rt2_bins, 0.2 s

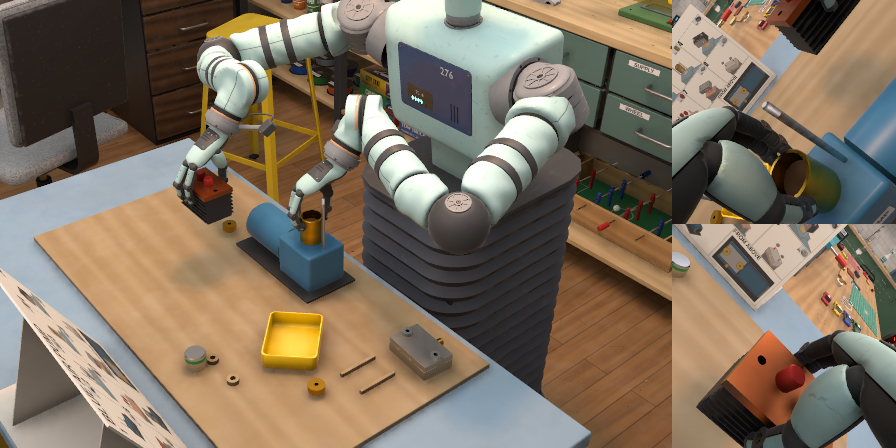R 520 -143 966, 0 0 -100, 100 -1 0, 52, tips 12 7 104, 17 71 105, 3 71 105. L 400 7 939, 0 0 -100, -99 12 0, 35, tips 12 -15 104, 18 -63 105, 3 -62 105. Base. Camera 1161 1010 1767, -53 -65 -55, -78 63 1

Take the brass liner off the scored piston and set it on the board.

0 128 128 128 128 128 128 139 128 128 128 128 128 128 128 128 128 128 128 133 128 128 128 191 129 127 128 128 128 128 128 128 128 128 128 128
